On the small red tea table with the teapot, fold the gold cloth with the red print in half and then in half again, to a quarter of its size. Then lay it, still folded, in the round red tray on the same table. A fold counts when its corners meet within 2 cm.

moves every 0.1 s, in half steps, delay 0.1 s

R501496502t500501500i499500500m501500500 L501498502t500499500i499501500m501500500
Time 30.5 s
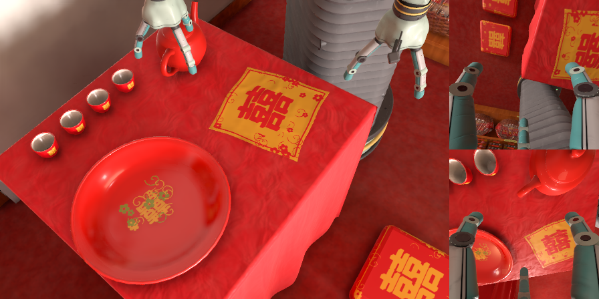C556 R461658424500600500599500511142t500418647i571541647m429541647e444621488 L578658400500600500401500489142t500582647i571459647m429459647e636599441

R508500507500502500500t500509500i492496500m508496500 L498500508t500491500i492505500m508505500
R519504512500504500500t500512500i490494500m510494500 L490506514500498500500t500488500i490506500m510506500
R534510519498506499500t500511500i491494500m509494500 L481512521499496502500t500489500i490505500m510506500
R545514524498508499500t500507499i491495499m509495499 L473518527499494502500t500492500i491505500m509505500
R551518526498510499500t500506500i491495500m509495500 L470520530499492502500t500494500i490505500m510506500
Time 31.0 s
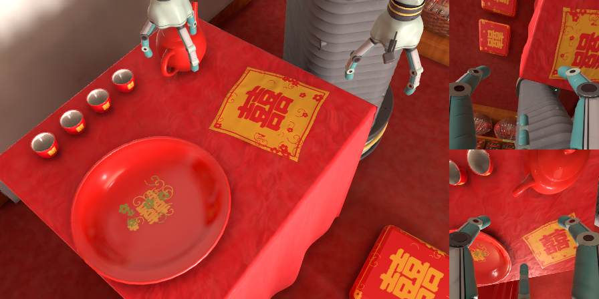C556 R466659426500600499600500508119t500432647i558534647m442534647e444623490 L574660403500600499401500487119t500568647i558466647m442466647e635600440

R554520529500510500500t500505500i491495500m509495500 L469522534499492502500t500495500i490506500m510505500
R552520529498510499500t500506500i490494500m510494500 L469522532499492502500t500495500i491506500m509505500
R554520529499510498500t500507500i490494500m510494500 L467522532499492502500t500493500i490506500m510506500
R554520529499510498500t500508500i490494500m510494500 L467522532499492502500t500492500i490506500m510506500
R554520529499510498500t500508500i490494500m510494500 L467522532499492502500t500492500i490506500m510506500
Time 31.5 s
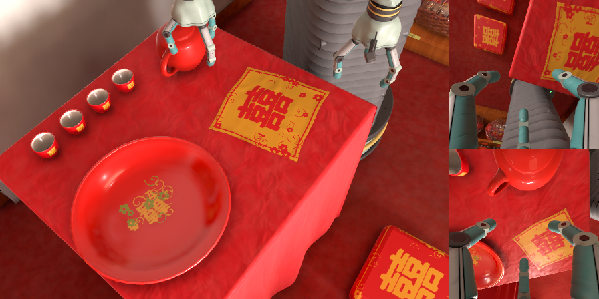C556 R478665432500600499600500500089t500442647i543525647m457525647e443625491 L567665409499600499402499481089t500558647i543475647m457475647e632604439

R552520529498510499500t500508500i490494500m510494500 L469524532499494502500t500492500i490506500m510506500
R554520527498510499500t500508500i490494500m510494500 L469522532499492502500t500492500i489506500m510506500
R554520527498510499500t500509500i489494500m511494500 L467522534499492502500t500492500i489506500m511506500
R554520527499510498500t500512500i489494500m511494500 L467522534499492502500t500489500i489506500m511506500
R554520529499510498500t500512500i495497500m505497500 L467524532501492502500t500488500i495503500m505503500
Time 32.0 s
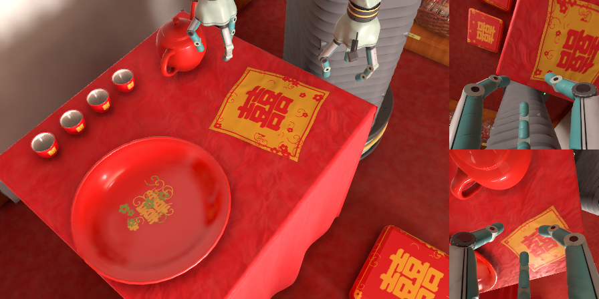C556 R488670437500600497600500493060t500455647i530517647m470517647e443626491 L560670416498600499403497476060t500546647i529483647m471483647e629607439

R552520529501510498500t500512500i496497500m504497500 L470524530499492502500t500487500i496502500m504503500
R552522529500512500500t500509500i499499500m501499500 L470526529499492502500t500487500
R553524527498512499500t500508497i487493495m513493495 L472530529499492502500t500492497i488507495m512507495
R551528526498512499500t500504500i499500500m501500500 L475536526t500496500i499501500m501500500
R545534524499510498500t500507498i492495497m508495497 L478540523499496502500t500499500
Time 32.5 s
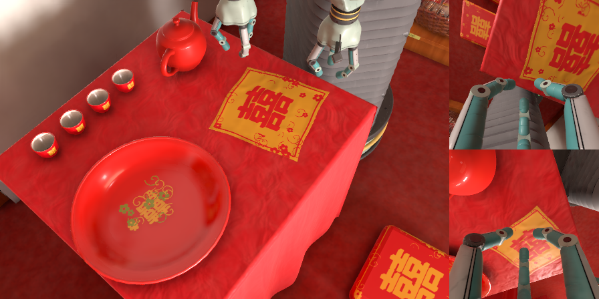C556 R500675443500600496599499484033t500471645i519511645m481511645e444625488 L553677422496600499405496470032t500528646i519489645m481489645e624611438

R536542519t500516495i484491492m516490492 L485544516i505497502
R527550515t500501500i499500500m501500500 L493546510
R518554510t500494503i510506504m490506504e502506492 L496548507
R510558507 L501548504
R503552503 L501542502
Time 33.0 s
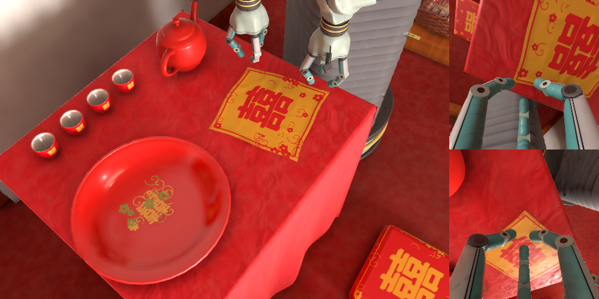C556 R506686446501600496598498480030t500475646i519511645m481511645e445627484 L550688424496600499405496469038t500528646i523487647m477486647e621618437

R501542502t500499500 L501534502
R501526502i501500500 L501522502
hold
hold
hold
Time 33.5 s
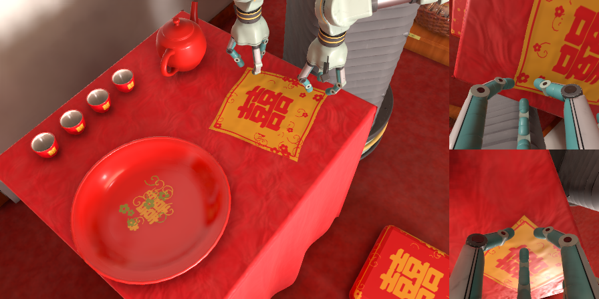C556 R506694447501600496598498480039t500473646i524513647m476514647e445628484 L550694424496600498405496469039t500528646i523486647m477486647e621623437

hold
hold
L503496503
R501494502 L503494503
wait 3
R502500501 L501500502
R502512499 L501512502500498500500
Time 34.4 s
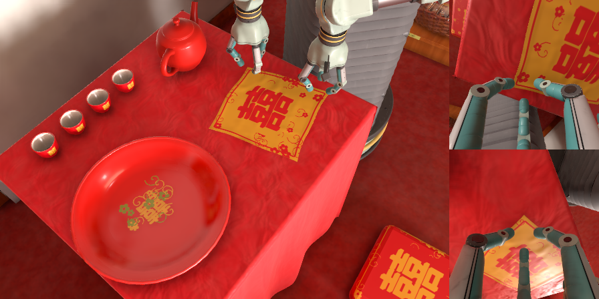C556 R506694447501600496598498480039t500473646i524513647m476514647e445628484 L550694425496600498405496469039t500528646i524486647m477486647e621623437

R501526498 L499526502
R499534498 L499534502
R499532498 L499532504500498500500
R501520498 L499520504
L499508504500498500500
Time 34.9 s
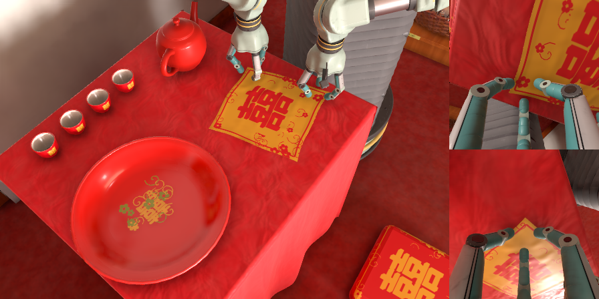C556 R506700446501600496598498480039t500473646i524513647m476514647e445630483 L549700425496600499406496467039t500528646i524486647m477486647e620626437

L501500502
hold
hold
R501500502 L502500501
R501504502 L502504501
R501508502 L501510502
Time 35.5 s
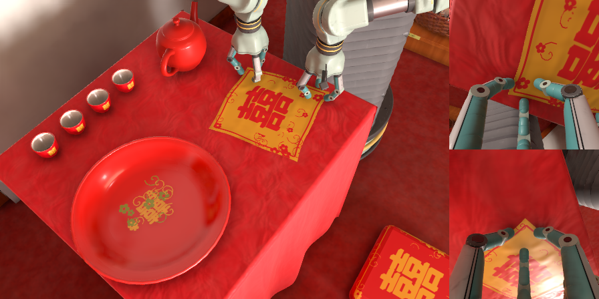C556 R506701446501600496598498480039t500473646i524513647m476514647e445630482 L549701425496600499406496467039t500528646i524486647m477486647e620627437

R502510501 L501510502
R502508501 L499508502
R501506496 L498508501
R502506494t500504499i495498499m506496498 L494506498t500498499i497502499m503502499
R502504492t500515494i482490492m520488490 L494506498t500489496i486508494m514509494
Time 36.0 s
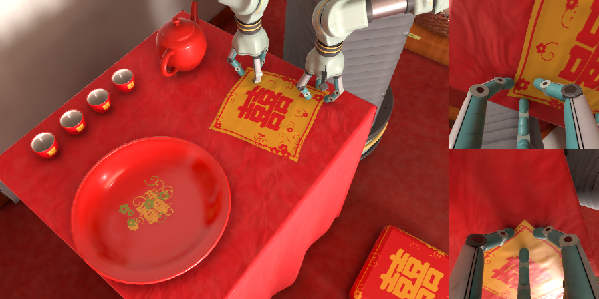C556 R506702446501600496598498480039t500472646i524512646m476514647e446630482 L549702425496600499406496467039t500528646i524486646m477486647e619628437

R502502492t500525488i469484482m531482480 L492504498t500482492i477514488m523514488
R502500492t500526486i468483478m531483477 L494502500t500476488i471517481m530518480
R504496495498500501500t500518491i479489485m519489486 L496496501t500479489i475514482m525514482
R506498495t500513494i482492489m517492490 L496498501t500484492i479510486m521511485
R505500497t500489508i510508509m489508510 L496502501i479511485
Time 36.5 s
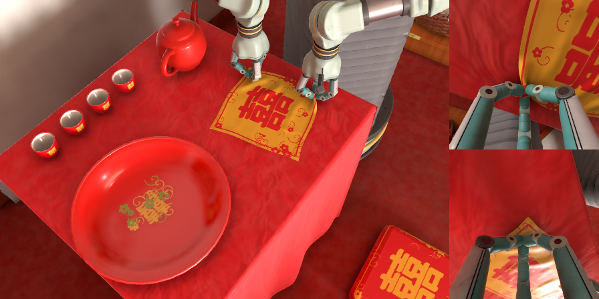C556 R507703444501600496598498480000t500491640i506501639m495501638e446630480 L547703424496600499406496467002t500511641i508497639m493497639e618629437

R504502495t500494504i503504505m496504506 L494506500t500483490i477511484m523512483
R504502495t500505499i492497498m506498499 L494506500t500481489i476512482m524512482
R502504494t500496504i505504504m495503503 L494508500t500480489m525513481
R502504494t500500503i504503503m497502502 L494506500i475513481
R504504493t500505500i496498498m505498498 L494506500t500481488m526515479
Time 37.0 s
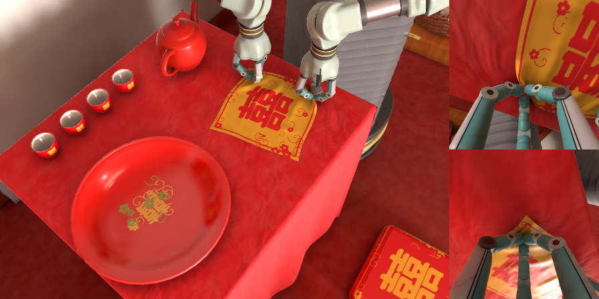C556 R507702443501600496598498480002t500491643i508504644m492505644e447630479 L546703424496600498406496467001t500508642i507496641m493496641e616629438

R502504492t500513494i485491490m517490489 L494506500
Rt500521486i475485478m526485477 Li474515479
Rt500522485i474485476m527484475
Ri474485476 L499504502
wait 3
L499504502
hold
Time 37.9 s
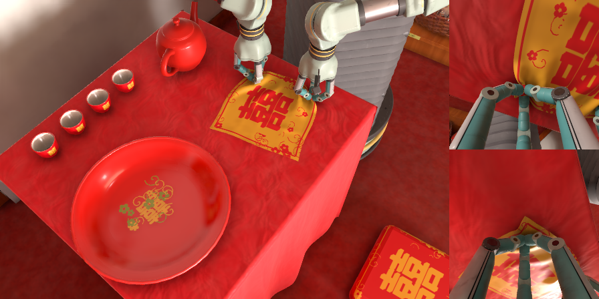C556 R507703442501600496598498480000t500495642i505504642m495504642e447630478 L545703423496600498406496467001t500508642i507496642m493496642e615629438

hold
R497482491507510496500 L496484493500492506500
R491462481517518491500 L495462484500482513500
R487444473525526487500 L491444474500474519500t500481487i474515478
R485438473525526487500 L492440472500474519500t500480487m527515477
R484444470524526489500t500495504i504502504m496501504 L490444470500474519500
R488462478517518493500t500497504i503501504m497501504 L492462477500482513500
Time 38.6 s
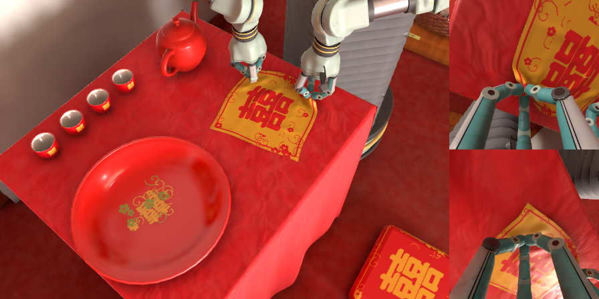C556 R505694437509599509594495465000t500495643i505504642m495504643e448628477 L543694418486599498413487453001t500509642i507496642m493496642e620627437

Ri502500503m499500503
Rt500503501i498499501m502498501
Rt500504500i497498500m504498500
Ri496498500m504497500
Rt500506497i493496496m508495496
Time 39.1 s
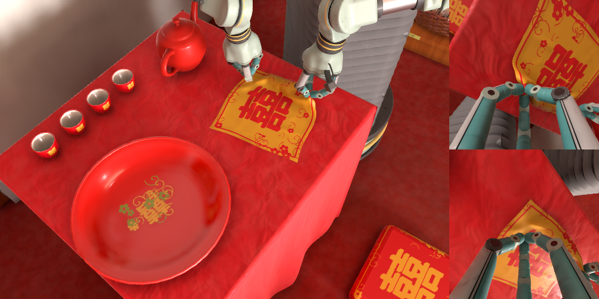C556 R504691435512598514591495459000t500493647i508505647m493505647e448627477 L542691416482598497416483448001t500509643i507497642m493496642e620626437

Ri494496497m506496497
Rt500506497m506496496
hold
R501496502t500505498
R503496503t500502499i497498498m503498498
R504498507498500501500t500490500i508504500m492504500
R507500511493498504500t500478500i520511500m480511500 L501496502
R510502516490498505500t500475500i523513500m477513500
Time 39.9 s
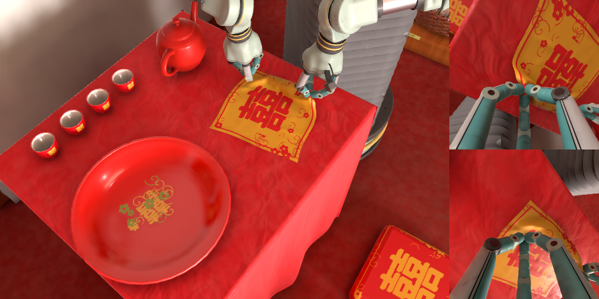C556 R504691435511599513591495460016t500483647i514508647m487508647e448627477 L542691416482598497416483448001t500509643i507497642m493496642e620626437

R513500519488496507500t500481499
R513502521488498507500m491505499
R511502520488496507500
R511502520490498505500
R511502518490496505500
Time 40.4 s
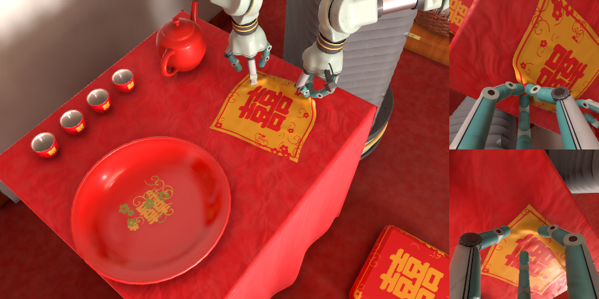C556 R506692439506600504593496462055t500465646i531518647m470517646e447628479 L542691416482598497416483448001t500509643i507497642m493496642e620626437

R510502516488498507500
R510504516488496507500
R510506516489498507500
R508512515493498504500
R507522512
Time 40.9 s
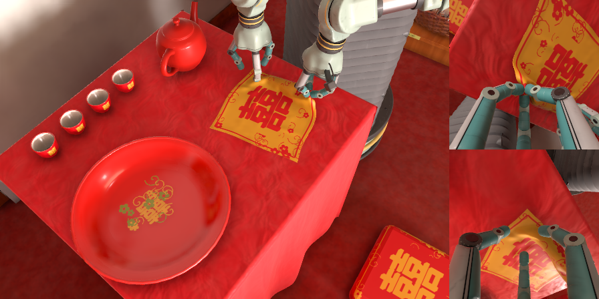C556 R508694442501600496593497465055t500464646i531518647m470518646e447628479 L542691416482598497416483448001t500509643i507497642m493496642e620626437

R505526510
R505524506
R503516503
hold
hold
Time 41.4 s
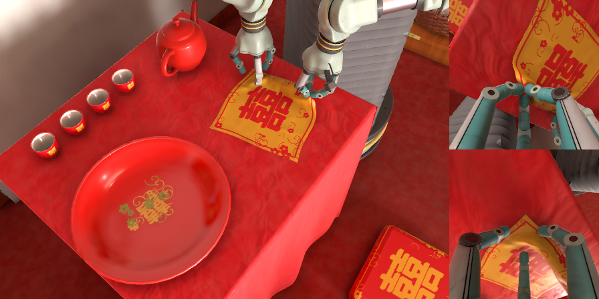C556 R509699443501600495594497465055t500464646i531518647m470518646e447630479 L542691416482598497416483448001t500509643i507497642m493496642e620626437

hold
R500500500499500502500
R500502500
R500504500
R501502502
R501500502
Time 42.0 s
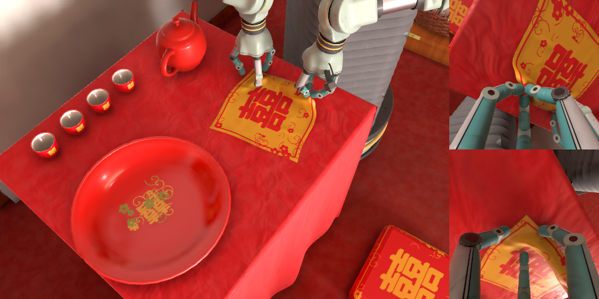C556 R508700443500600495594498465055t500464646i531518647m470518646e447630478 L542691416482598497416483448001t500509643i507497642m493496642e620626437

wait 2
R501500502
R502506501
R502510501
R502510501
R502506501
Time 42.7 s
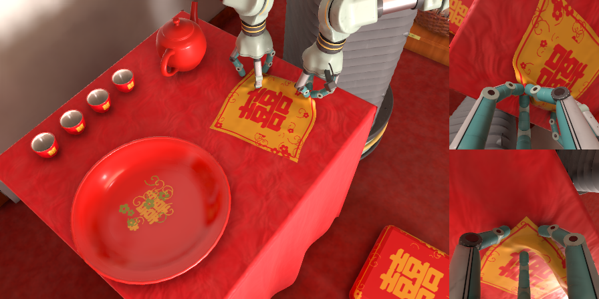C556 R508701443500600495594498465055t500464646i531518647m470518646e447631478 L542691416482598497416483448001t500509643i507497642m493496642e620626437

R501506498
R501504496t500505499i494497499m506496499
R502502494t500517495i480489493m520488492
R502502492t500527489i467482483m532482483
R502500492t500528487i466481479m532482479
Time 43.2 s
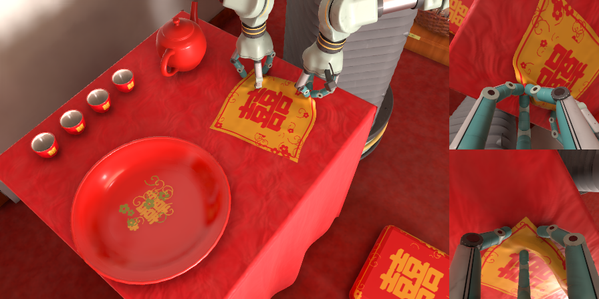C556 R509702442501600495593498465040t500471645i525514645m477513645e448631477 L542691416482598497416483448001t500509643i507497642m493496642e620626437

R502498494t500517493i480489489m520489489
R502500494t500505500i490496498m509496498
R504502495t500501502i495499501m504499501
R504504495t500501502i497500502m502501502
R502502494t500500501i498501501m501502501
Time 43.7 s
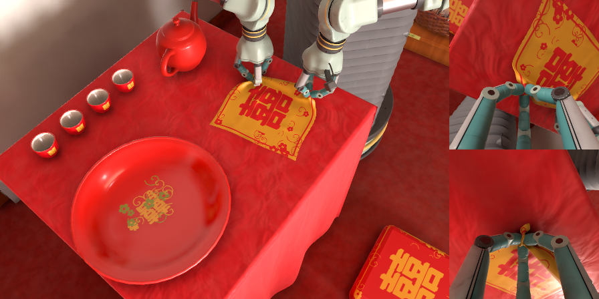C556 R509703440500600495594498465003t500488641i508502639m492502639e448631476 L542691416482598497416483448001t500509643i507497642m493496642e620626437

R502502494t500496502i504504503m496504503
R502502492t500493504i508506505m492506505
R502502492t500492504i509506505m491506505
R502502492t500496504i504503503m497502502
R502504492t500503501i496499499m506497498
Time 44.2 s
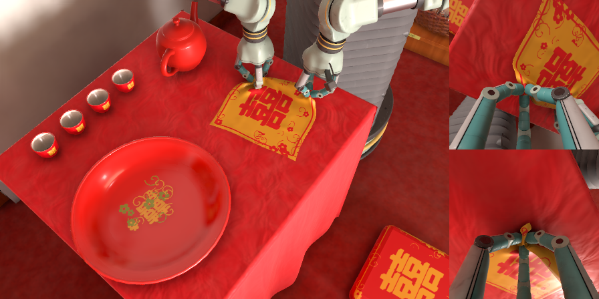C556 R509703439500600495594498465011t500487642i511505643m487507644e449631475 L542691416482598497416483448001t500509643i507497642m493496642e620626437

R502504492t500511496i485493492m517491491
R503504490t500520488i475487481m526485480
R502502492t500521487i474486478m526485478
R502500492i474486479
Rm525486479
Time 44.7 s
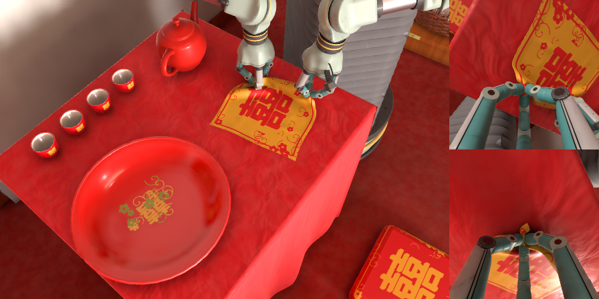C556 R509703437500600495593498464002t500491642i508504641m493504642e449631474 L542691416482598497416483448001t500509643i507497642m493496642e620626437

hold
R502502501
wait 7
R496484499507502496500
R492468493515504492500
R485450489522508488500
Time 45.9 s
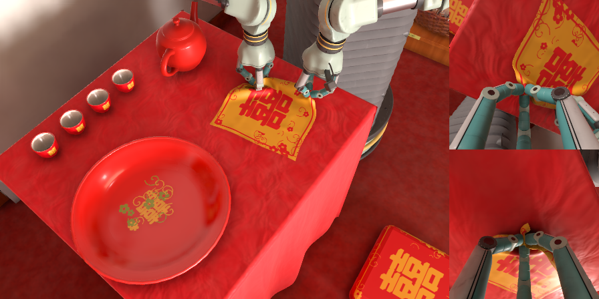C556 R509702436501600496593498464002t500492642i508505642m493505642e449631473 L542691416482598497416483448001t500509643i507497642m493496642e620626437

R478442489524508484500
R472440487526510485500
R469444486524508484500
R478462489517506491500
hold
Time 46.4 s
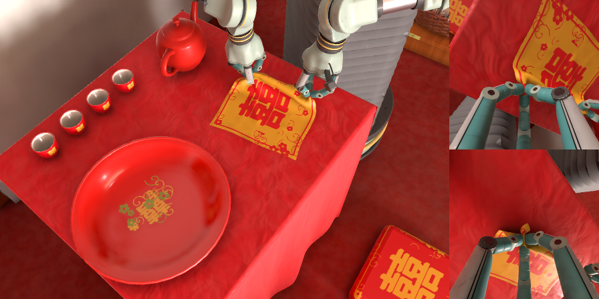C556 R504691434512598514590495458002t500492642i508505642m493505642e448628476 L542691416482598497416483448001t500509643i507497642m493496642e620626437

Ri474485478
hold
hold
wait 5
R494492486509508497500 L496492486503490505500
R486490471521518492500 L488488471503480509500
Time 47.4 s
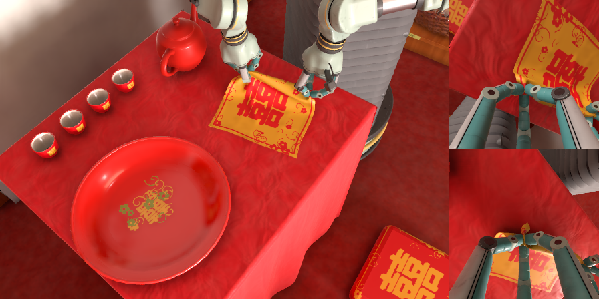C556 R503689433514598517590495456002t500492642i508505642m493505642e448627476 L542691416482598497416483448001t500509643i507497642m493496642e620626437

R480490456530524490500 L482486457504472514500
R478492456530526490500 L479490454504470514500
R476494455530524492500 L477492451504470514500
R476498455530526492500 L477498453504470514500
R477504458530524490500 L478502456504472514500
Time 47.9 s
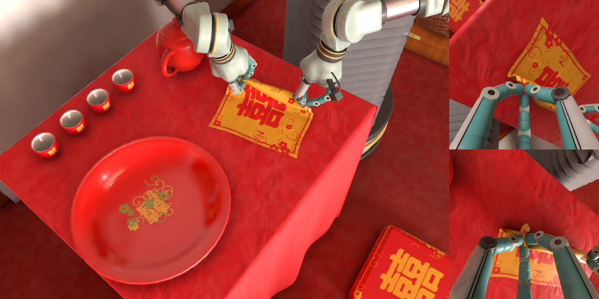C556 R499688425524591533581499442002t500492642i508505642m493505642e452627468 L538689407474597496429479433001t500509643i508497642m493496642e618629437

R479510458530526490500 L482508457504472514500
R480516463530524490500 L483514461504472514500
R483520466530526492500 L486520464504470514500
R485524473530524492500 L487524469504470514500
R486526477530524492500 L489530474504470514500
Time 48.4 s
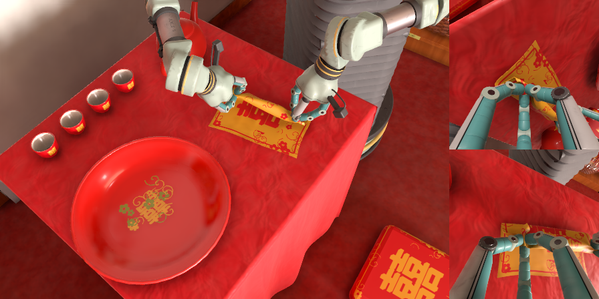C556 R494691415540578549568511427002t500492642i508505642m493505642e463630454 L532692396465593493450475417001t500509643i508497642m493496642e612636439

R487530481530524492500 L492532479505472512500
R490530484528524492500 L495532484503474511500
R497520491518518495500 L497520491501482509500i473514478
Rm525484478
R503498503502502501500
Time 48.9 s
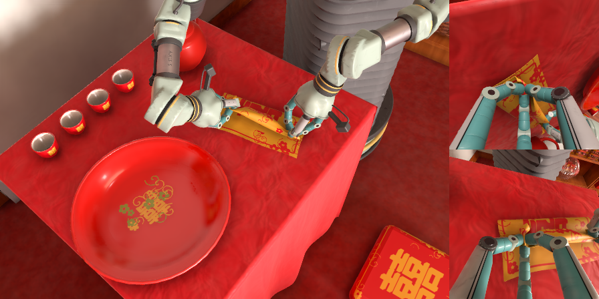C556 R492697410553564555556523420002t500492642i508505642m493505642e472637445 L530699391459590489469474408001t500509643i508497642m493496642e612642439

Lt500479486i473514477
hold
hold
hold
R503496505
hold
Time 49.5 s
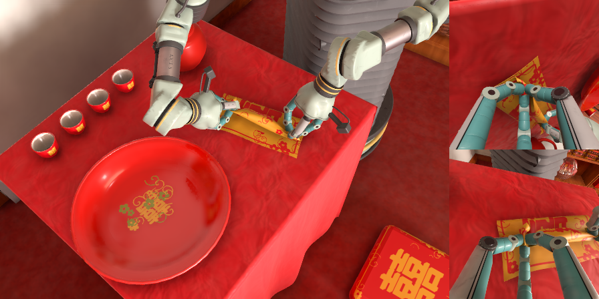C556 R492697410553564556555523420001t500492642i508504642m493505642e472637445 L530699391458590489469474408001t500509643i508497642m493496642e612642439

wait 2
R505496506t500517489i476487481m523486481 L505496504500498500500t500482488i476512481m524514480
R504496507501500498500t500505497i489494493m510493493 Lt500494496i489505493m511506493
Rt500491503i505503502m494503502 Lt500508502i505495502m494496502
Rt500485504i511507504m488506504 Lt500513504i512491504m487492504
Rt500484505i513508505m486508505 Lt500514504i513490504m486491504
R505494506t500492502i509505503m491505503 L501494504t500508502i509494503m490494503
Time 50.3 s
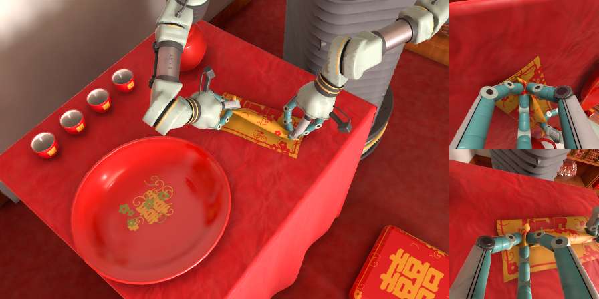C556 R492697411554563556556523420019t500481645i514508645m486509645e472637445 L530699391459590488470474408019t500519646i514492645m486492645e613642439

R503492503498500501500t500498501i503502501m497502501 L501492504t500502500i503498501m497498501
R502488501495500503500t500501500 L501490504
R499482498490500505500 L503484505t500499500
R497476495484500510500 L503476503
R496462493476500511500 L506464502
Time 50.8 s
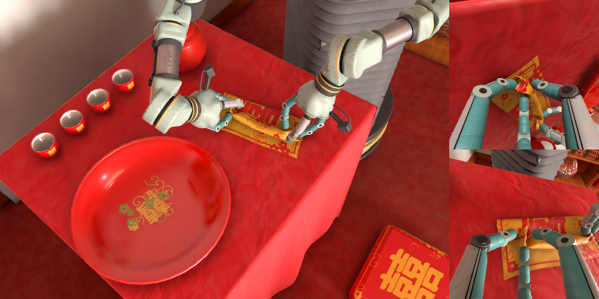C556 R491696410553566554555522420031t500477647i520512647m480512646e471636446 L530698392459590488470474408030t500523646i520488646m480488647e613641439

R495450488470500516500 L508454500
R495440488466500517500 L515444498
R497436489463500518500 L520438496
R498438493464500516500 L526438491
R499444496466500515500 L526446491
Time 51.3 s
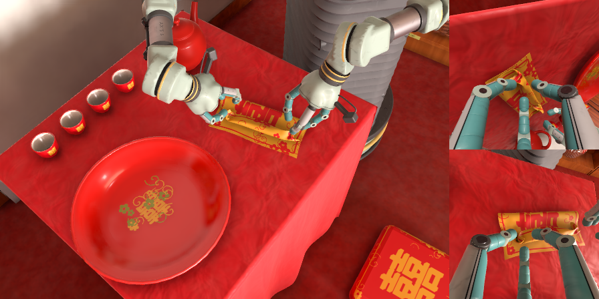C556 R490686407544582538554510416031t500477647i520512647m480512646e462627455 L532688391459590488470474408030t500523647i520488646m480488647e615635438

R500462500478500512500e482480526 L518464495
Re495484511
R501494502498500501500
hold
hold
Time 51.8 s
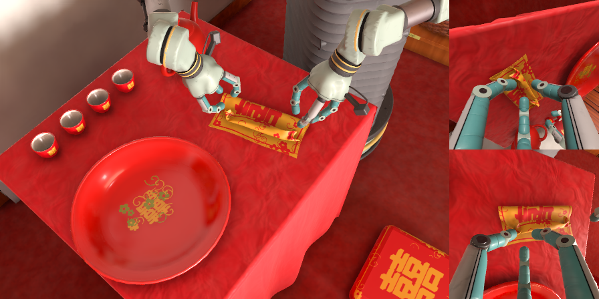C556 R489679406537590524553500415031t500477647i520512647m480512646e457623462 L535681389459590488470474408030t500523647i520488646m480488647e617630437

hold
hold
R503496505
hold
hold
hold
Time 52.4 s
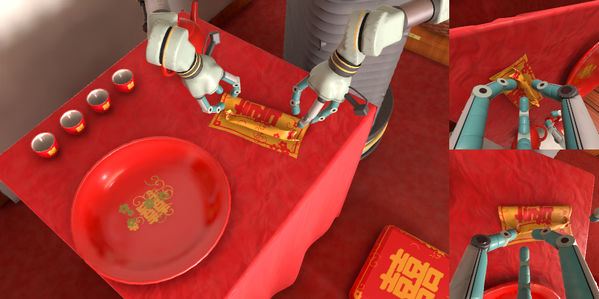C556 R489679406538589524554500416031t500477647i520512647m480512646e457623462 L535681389459590488470474408030t500523647i520488646m480488647e617630437

R506500506497492503500t500505500i496498500m503498500 L510494507
R509502511493484504500t500511500i491494500m509494500 L522490511
R514506515488472507500t500508497i490494496m509494496 L535486515
R518508518485466508500t500503500i498498500m502499500 L543486517
R519510520483462509500t500503499i497498499m503498499 L545484518
R519510520484462510500t500513494i485491491m515491492 L547484519
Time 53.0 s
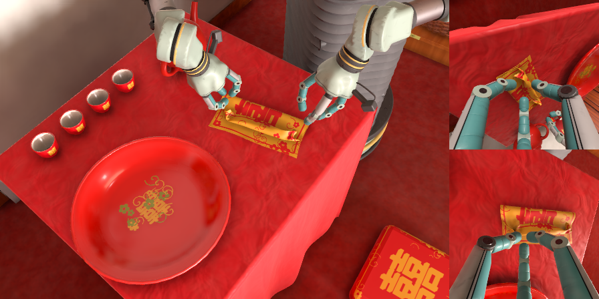C556 R491681408530593523567497426013t500486646i512507645m487507645e456623463 L541680391459590488470474408030t500523647i520488646m480488647e627629436

R517510520483462509500t500501501i499500501m501500501 L546484520
R517510520484460510500t500503499i495497498m505498498 L546484520
R517510520483460509500t500498501i501501501m498502501 L547484519
R519508520485460508500t500497501i503502502m497501502 L545484518
R517510520483462507500t500497502m497502503 L547484519
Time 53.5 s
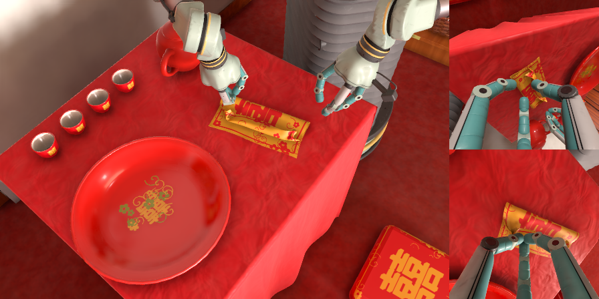C556 R494684412516597518587494450002t500490645i507504644m492505644e454623466 L551677395458590488470474408030t500523647i520488646m480488647e639628435

R517510520483462507500m498501502 L546484520
R517510520483462509500 L547484519
R517508520483462509500 L545484518e542500505
R515508519483462509500e496498505 L545484518e542502507
R513510519484460510500e496502505 L545484518
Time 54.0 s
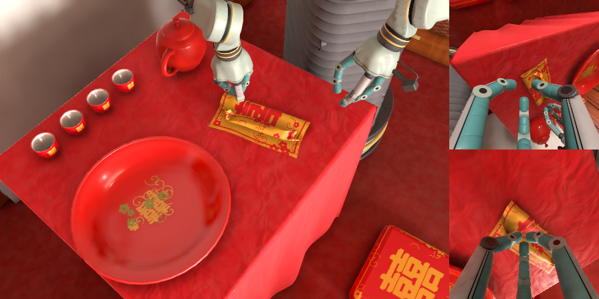C556 R497687415507599509597495476008t500488647i510506646m489506646e453623468 L560674398458590488470474408030t500523647i520488646m480488647e648626435

R514508517484460510500e496494505 L547482519
R514520517485462508500 L547486519
R509544511488474505500 L546486520
R505564504 L543482517
R499560496 L537486516
